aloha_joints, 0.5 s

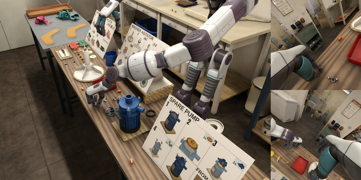R joints 80 61 -60 126 -124 85 -121, 618 -236 372, 0 0 -100, 100 0 0, 81, tips 22 6 153, 34 106 155, 9 109 154. L joints 86 14 -108 64 52 -29 47, 845 -84 23, 8 -4 -100, -86 50 -9, 0, tips 21 -42 154, 25 -66 156, 9 -55 81. Torso joints 551. Base. Camera 1249 901 879, -47 -66 -59, -81 59 -2
[1.495, 0.251, -1.880, 1.117, 0.910, -0.501, 0.821, 0.00, 0.021, -0.042, 0.154, 0.025, -0.066, 0.156, 0.009, -0.055, 0.081, 1.389, 1.068, -1.054, 2.191, -2.169, 1.491, -2.120, 0.68, 0.022, 0.006, 0.153, 0.034, 0.106, 0.155, 0.009, 0.109, 0.154, 0.551, 0.000, 0.000, 0.000]

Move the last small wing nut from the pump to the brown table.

[1.495, 0.251, -1.880, 1.117, 0.909, -0.501, 0.822, 0.12, 0.022, -0.033, 0.153, 0.023, -0.079, 0.155, 0.009, -0.054, 0.091, 1.389, 1.068, -1.054, 2.191, -2.169, 1.491, -2.120, 0.43, 0.022, 0.022, 0.154, 0.034, 0.092, 0.155, 0.009, 0.094, 0.155, 0.551, 0.000, 0.000, 0.000]
